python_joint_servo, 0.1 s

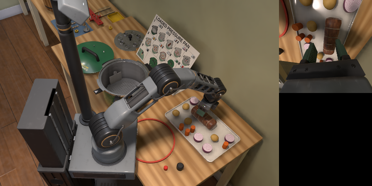R joints -27 48 81 9 56 56, 517 259 118, -13 8 -99, 57 82 -1, 55. Torso joints 543. Base. Camera 219 -582 1254, -2 64 -77, 100 3 0
arm.servo_j([-0.468, 0.837, 1.422, 0.158, 0.969, 0.977])
arm.gripper.move(0.055)
torso.move(0.543)
base.move(0.000, 0.000, 0.000)

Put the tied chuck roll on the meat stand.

arm.servo_j([-0.450, 0.912, 1.360, 0.224, 0.948, 1.106])
arm.gripper.move(0.074)
